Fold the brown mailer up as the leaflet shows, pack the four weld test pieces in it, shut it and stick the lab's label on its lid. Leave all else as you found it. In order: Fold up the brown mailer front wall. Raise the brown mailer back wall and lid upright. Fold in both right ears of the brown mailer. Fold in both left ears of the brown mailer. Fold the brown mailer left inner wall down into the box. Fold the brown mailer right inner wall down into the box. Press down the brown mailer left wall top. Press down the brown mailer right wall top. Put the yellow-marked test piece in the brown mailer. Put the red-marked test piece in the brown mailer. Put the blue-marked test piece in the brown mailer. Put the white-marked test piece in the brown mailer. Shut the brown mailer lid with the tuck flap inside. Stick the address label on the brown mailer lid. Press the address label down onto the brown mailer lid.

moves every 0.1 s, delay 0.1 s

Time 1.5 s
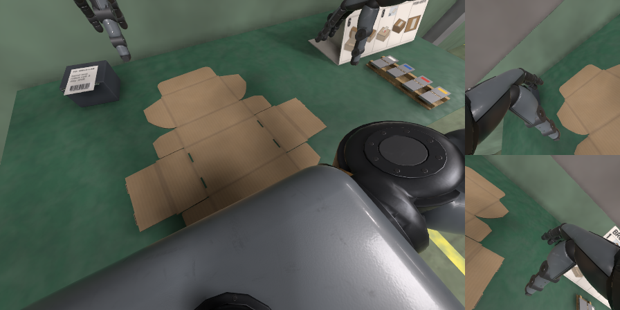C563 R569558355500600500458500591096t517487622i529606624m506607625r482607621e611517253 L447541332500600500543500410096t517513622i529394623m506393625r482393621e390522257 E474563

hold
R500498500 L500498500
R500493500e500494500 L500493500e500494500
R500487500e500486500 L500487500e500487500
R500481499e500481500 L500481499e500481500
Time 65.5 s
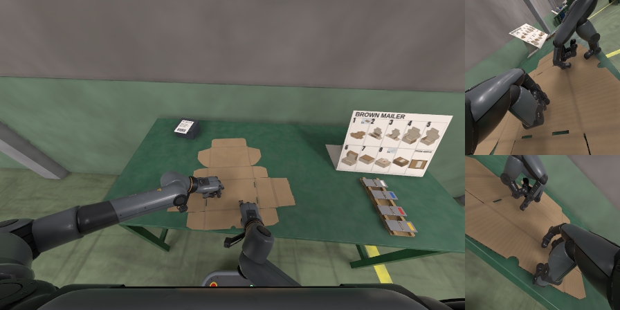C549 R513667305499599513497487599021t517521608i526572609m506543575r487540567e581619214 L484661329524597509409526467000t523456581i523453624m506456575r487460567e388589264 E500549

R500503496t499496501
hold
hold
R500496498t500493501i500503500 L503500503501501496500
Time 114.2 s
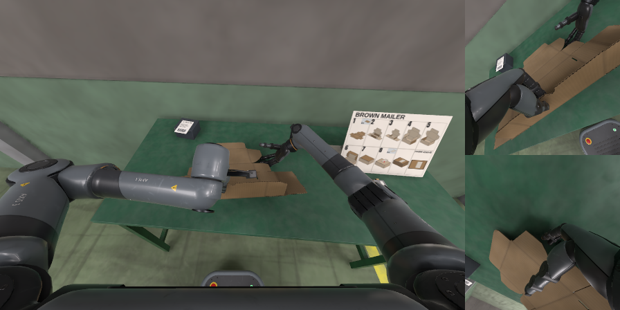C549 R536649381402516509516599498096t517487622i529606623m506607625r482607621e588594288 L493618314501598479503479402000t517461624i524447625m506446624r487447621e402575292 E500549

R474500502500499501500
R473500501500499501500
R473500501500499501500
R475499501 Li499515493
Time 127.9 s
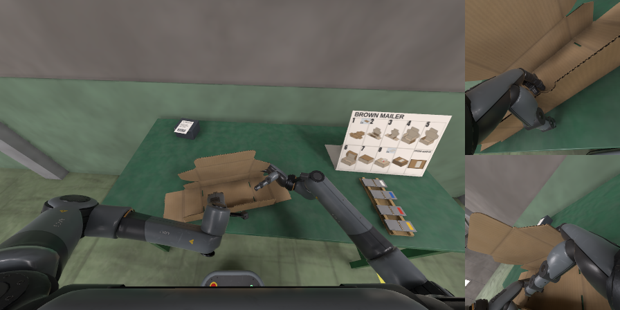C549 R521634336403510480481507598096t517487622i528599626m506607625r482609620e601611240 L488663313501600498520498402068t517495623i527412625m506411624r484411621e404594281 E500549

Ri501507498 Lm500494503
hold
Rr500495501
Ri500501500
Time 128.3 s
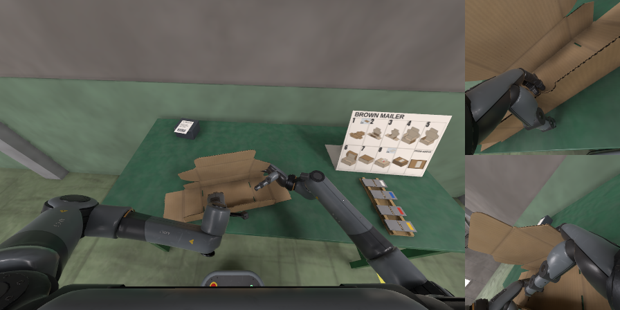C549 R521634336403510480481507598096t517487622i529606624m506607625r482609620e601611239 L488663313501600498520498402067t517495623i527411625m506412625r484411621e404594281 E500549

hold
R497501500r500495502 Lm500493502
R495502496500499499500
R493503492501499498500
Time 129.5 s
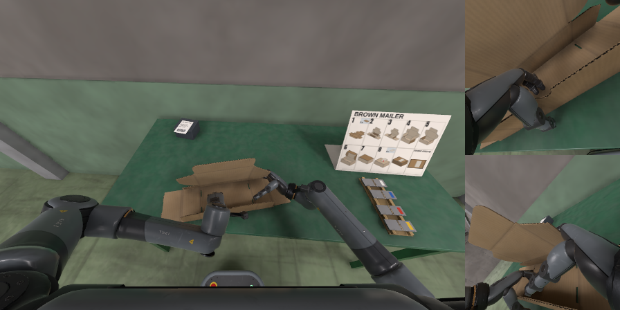C549 R520637328403515482482500598096t517487622i529605624m506607625r482610620e600612231 L487663313500600498520498402068t517495623i527411625m506411625r484411621e404594282 E500549

R493510490i500502499r501488503
R493510490497497497500 L500508500
R492509492i500502500r501488502
L500508501
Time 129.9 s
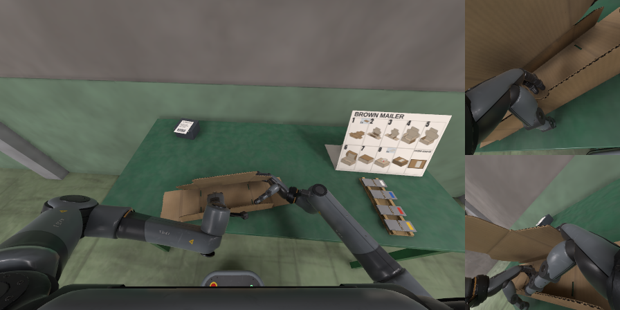C549 R521640325403517482482500598096t517487622i529604624m506607625r482605622e600611229 L487663313500600498520498402069t517495623i527411625m506409624r484411621e404595282 E500549

L500509501m500495502
Ri500501500r500495501 L500509501497501499500m500496502
Rr500497501
Rr500498501 Lm500496502
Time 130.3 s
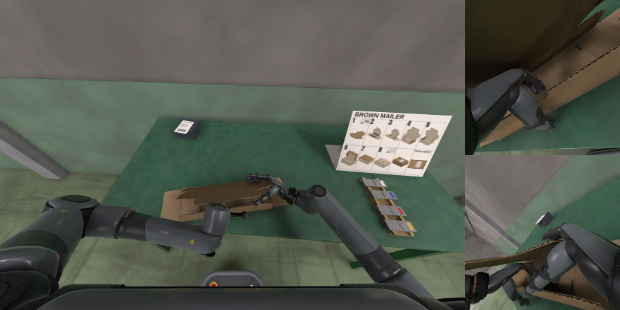C549 R521640325403518481481501598096t517487622i529607623m506607625r483601622e601611229 L488663313500600498520498402068t517495623i527412625m506409624r484411621e404595282 E500549

Rr500500501 Lt499500501m500496502
Rr500501500 Li500499500
Rr500502500 Lm500497502
Rr500502500
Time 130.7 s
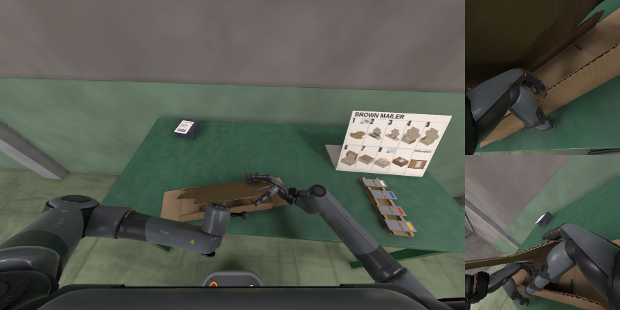C549 R521640325404518481481501598096t517487622i529606623m506607625r482603622e601611229 L488663313500600498520498402069t516496624i527412625m506410624r484411621e404595282 E500549

Rr500503500 Lt501500500i500501500m500499501r500502500
R495499501498500501500r500502499 Lt501496500i500504500m500502500r500505500
R496497502498502501500r500502499
R497495503498503501500 Lt500496500r500504500
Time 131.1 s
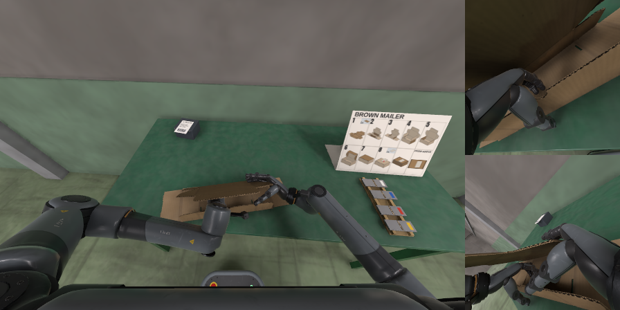C549 R521640325403517482482502598096t517487622i529606623m506607625r482607621e601611228 L488663313501600498520498402065t517493624i527413625m506411624r484415621e404595281 E500549

R498494504498503501500 Lt500496499i500504500m500503500r500503500
R499494508498502500500 L500508498t500496500r500503500
R500495513 Lt500496500i500505501m500504501r500503500
R500495516498500499500 L500509498i499506500m500505501r500504500
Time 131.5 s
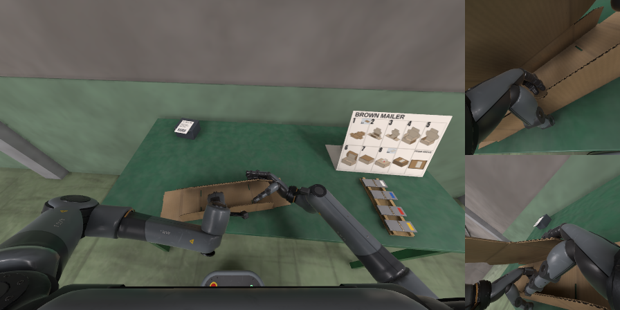C549 R521637328403516485485504599096t517487622i529606623m506607625r482607621e602610230 L488663314501600498520498402060t517489624i527414624m506412624r484418621e405595281 E500549

R500496516498500499500 Lt500499500
R501497517499500498500 L500510497t500501500i500504500
R503500519e504497518
R504500519500501498500 Lt500502500r500501500
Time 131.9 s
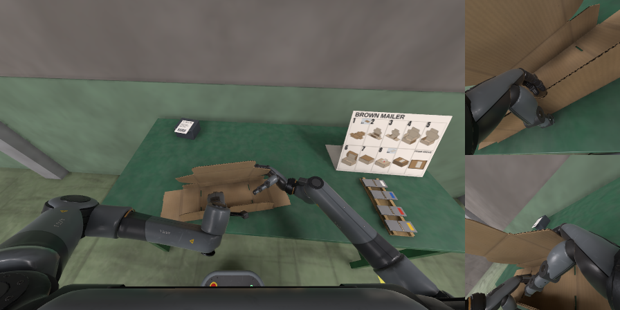C549 R521635335403518484485506599096t517487622i529606623m506607625r482607621e604609238 L488663314501600499520499402058t517489624i527415624m506413624r485421621e405595281 E500549

R505500519500501497500
R512502514501500497500 Lt500502499
R522504510502500497500 Li500503500
R528505507503500497500 Lm500503501
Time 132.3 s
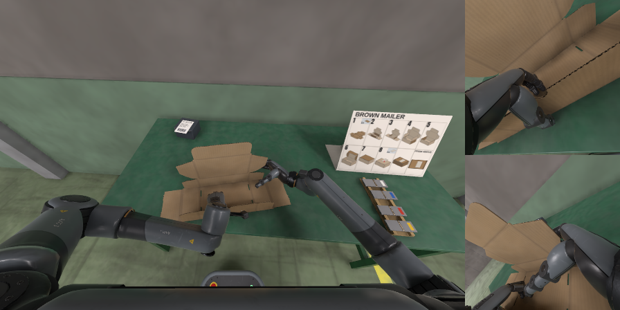C549 R526636341404522485486505599096t517487622i529606623m506607625r482607621e605608241 L488663314501600499520499402060t517491623i527415624m506413624r485422621e405595281 E500549

R529505506503500497500 Lt500501500
R528506505503500497500
R526508504503500498500
R526509503502500498500
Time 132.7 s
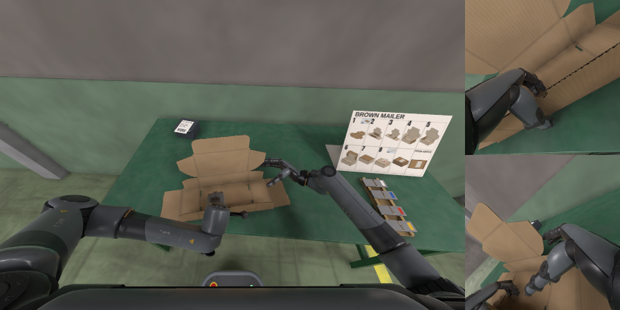C549 R538639343405527486486501599096t517487622i529606623m506607625r482607621e605608240 L488663314501600499520499402061t517492623i527415624m506413624r485422621e405595281 E500549

R525509503502500498500
R516506503
hold
R501500501
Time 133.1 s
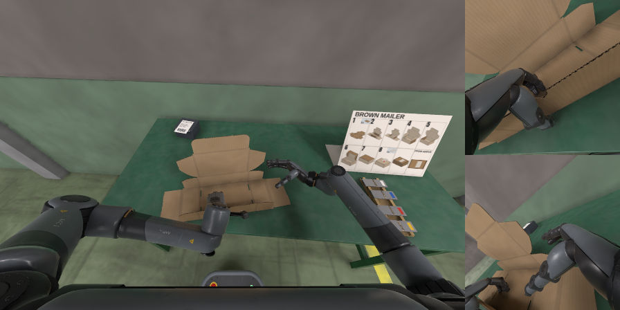C549 R545641344405529487486499599096t517487622i529606623m506607625r482607621e605608240 L488663314501600499520499402061t517492623i527415624m506413624r485422621e405595281 E500549

R500500501
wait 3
R500501502
hold
hold
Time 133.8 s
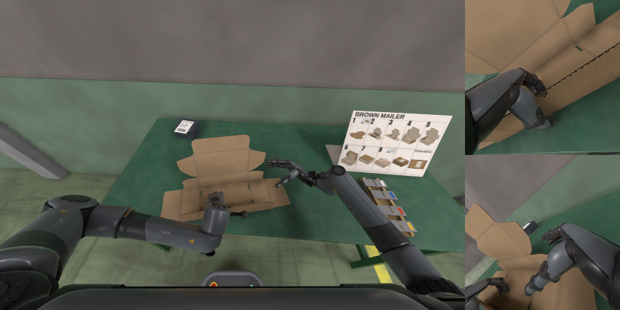C549 R545641344405529487486499599096t517487622i529606623m506607625r482607621e605608241 L488663314501600499520499402061t517492623i527415624m506413624r485422621e405595281 E500549

hold
Ri500501500
Rt500494498i501507497m500504498r500501499
Rt500486493i502514492m500512493r499507496
Rt500480488i502519487m500518488r498516490
Rt500482487i502518486m500517487r498518487
Rr499513490
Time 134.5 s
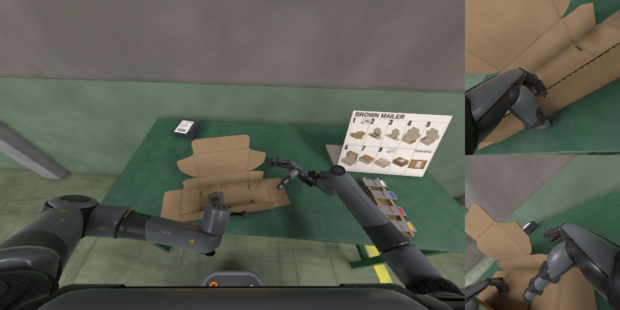C549 R545641344405529487486499599096t517471614i531621616m506620616r481617615e605608241 L488663314501600499520499402061t517492623i527415624m506413624r485422621e405595281 E500549

Rt500494494i501506493m500508493r499507494
Rr499506495
Rt500499499
R501506500501498499500
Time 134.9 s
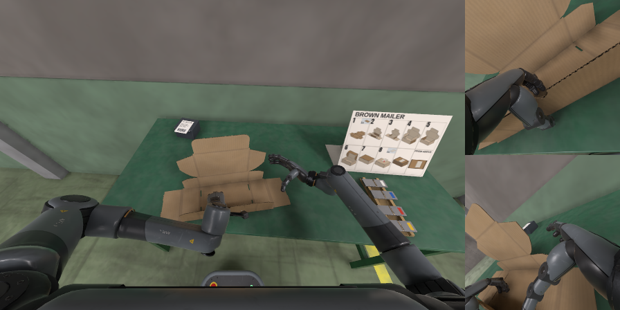C549 R545641344405529487486499599096t517464606i532629607m506630608r480629606e605608241 L488663314501600499520499402061t517492623i527415624m506413624r485422621e405595281 E500549

R503516497502493499500
R505523495502489499500
R506526494502487498500
R503524495502489498500
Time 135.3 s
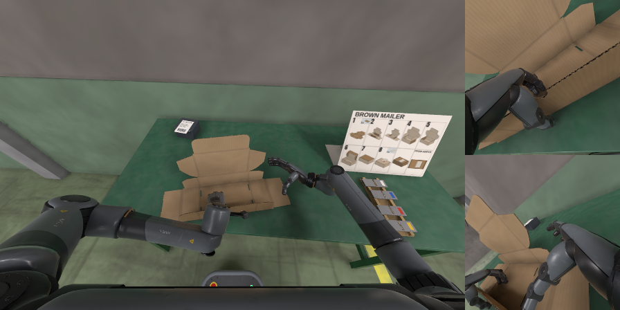C549 R547648342408531477474497597096t517463606i532629606m506631607r480631604e601610247 L488663314501600499520499402061t517492623i527415624m506413624r485422621e405595281 E500549

R499519498501493498500
R497515499
R497513500500498499500
R494511499501498499500
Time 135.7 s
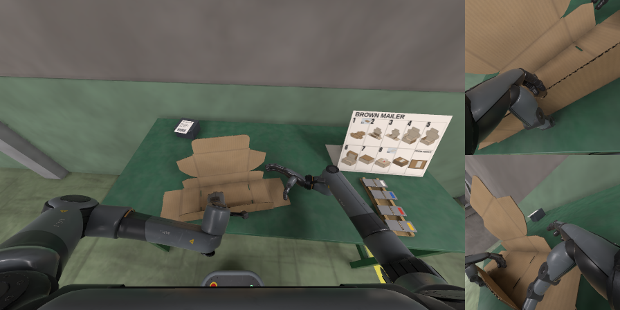C549 R547656340411533469466496594096t517463606i532629606m506631607r480631604e598611251 L488663314501600499520499402061t517492623i527415624m506413624r485422621e405595281 E500549

R488507498
R484504497
R483502497e500501497
R486502495
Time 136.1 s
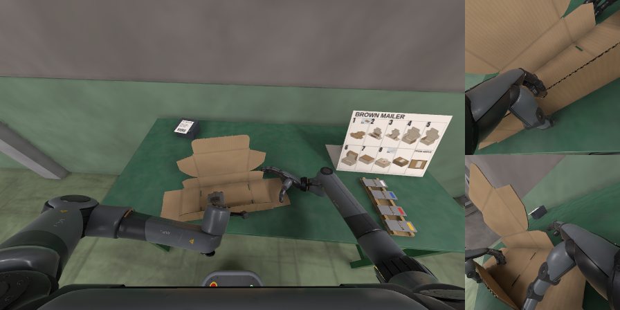C549 R541659339412534468464495593096t517463606i532629606m506631607r479631604e597612251 L488663314501600499520499402061t517492623i527415624m506413624r485422621e405595281 E500549

R494501493
R499501490499501500500
R502500490500502500500
R501500489500504500500
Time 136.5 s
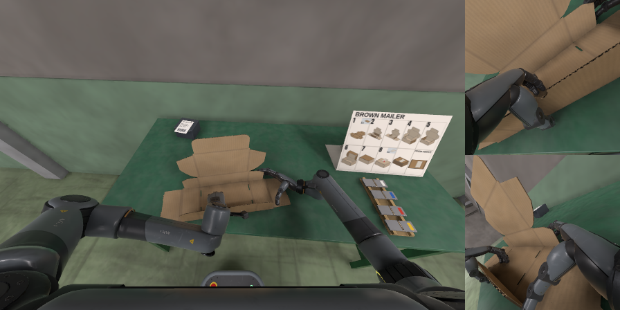C549 R538659335411534468465496594096t517463606i532630606m506631607r480631604e598612246 L488663314501600499520499402061t517492623i527415624m506413624r485422621e405595281 E500549

R498500489500508500500
R495501491500511500500
R492501495500509500500
R490500498500507500500
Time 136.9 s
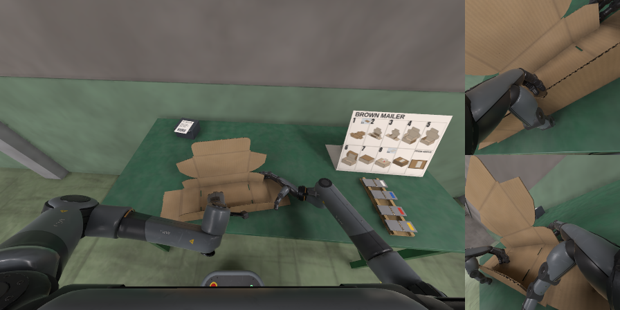C549 R537659331408535480477495597096t517463606i532630606m506631607r479631604e599613236 L488663314501600499520499402061t517492623i527415624m506413624r485422621e405595281 E500549

R488500499500506501500i500500501
R487501499500505501500
Rt503500500
hold
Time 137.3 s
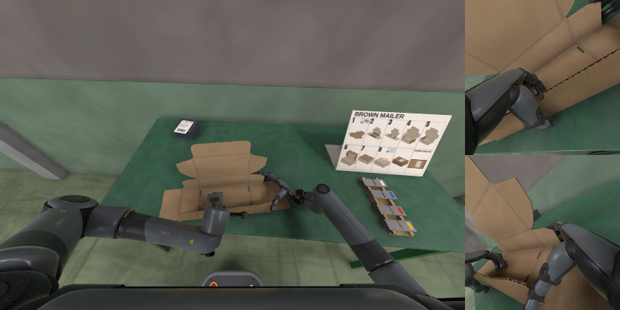C549 R534659331407535486483495598096t514463606i532630606m506631607r480631604e598613233 L487663314501600499520499402059t517492623i527417624m506416624r485422621e404595281 E500549

Rt504500500
R494501500t505500500
R493501500t503505504i499493506m500495505r501495504
R492501501499502500500t502508508i499488510m500490509r501489509
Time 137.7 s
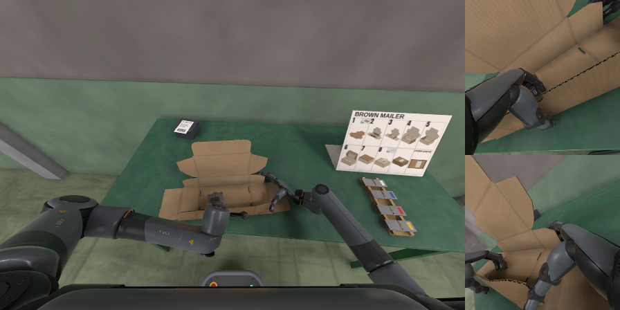C549 R534659331407534486483495598096t515463606i532629608m506630608r480630605e598613233 L488663313501600499520498402058t517492623i527418624m506416624r485422621e404595281 E500549

Rt502512510i499493506m500488510r501488510
R492501502i500502497m500487509r501489509
R492501502499502501500t503499500m500487508r501488508
R496501503t502492493m500488507r501487507
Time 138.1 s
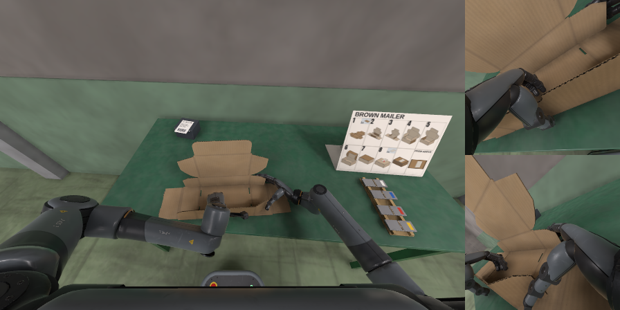C549 R532659332407534486484496599096t516471613i531625610m506615620r481616616e598614234 L488663314501600498520498402058t517492623i527419624m506416624r485422621e405595281 E500549

R497500503m500492503r501487505
R497500502500501500500t500512506i500495503m500502498r500504497
R497501502499501500500t500527515i500489507m500502498r499509495
R498501502t500529514i500489506m500500498
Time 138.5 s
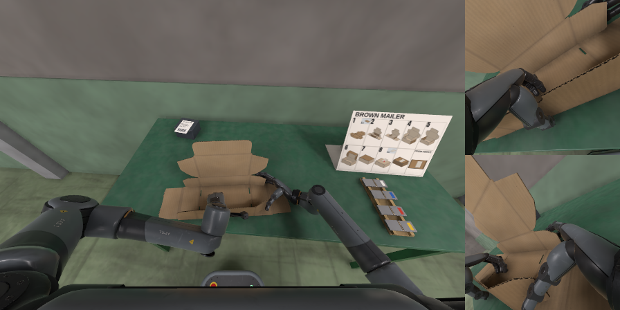C549 R531658332407534488485496599096t516474616i531622612m506613621r481613617e597614233 L488663313501600499520498402058t517492623i527418624m506416624r485422621e405595281 E500549

R500500503t500514506i500495503m500497500r500499500
R501500504t500503501i500497502m500493502r500498501
R501500504t500492497i501502500m500496502r500499501
R501500504t500491496i501503499m500498501r500501500
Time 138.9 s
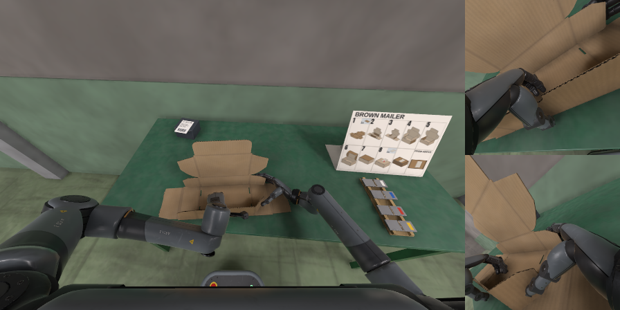C549 R531658333407534488486496599096t516484620i530617615m506609622r481615616e598614234 L488663313501600498520498402058t517492623i527418624m506416624r485422621e405595281 E500549

R501500504t501496499i500502500m500500501
R501500504t501500500r500498501
R500501502t501504502i500498501m500499501
Rt501511503i499492505m500492503
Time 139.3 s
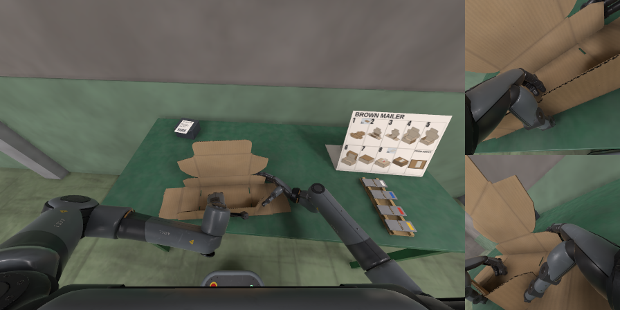C549 R531658334407534488486496599096t517481619i530618615m506609623r481614617e598614235 L488663313501600499520498402059t517492623i527418624m506416624r485422621e405595281 E500549

Rt500511503i499492505r500498501
Rt500510502i500493504m500493502
Rt500504501i500498501m500497500r500499500
Rt501502501
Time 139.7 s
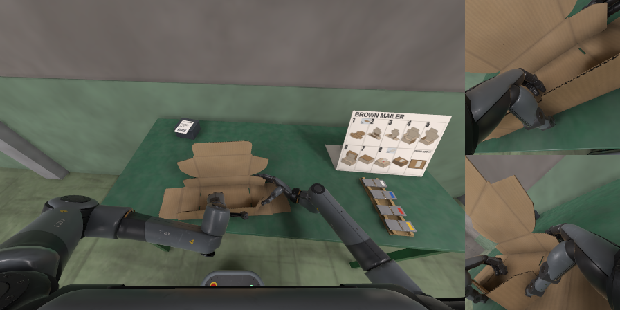C549 R531658333407534488485496599096t516486620i530610620m506604625r481612618e598614234 L488663314501600499520498402059t517492623i527418624m506416624r485422621e405595282 E500549

hold
Rt501504501r500501500
Ri500499500m500497500
R500501501t500504501i500499501
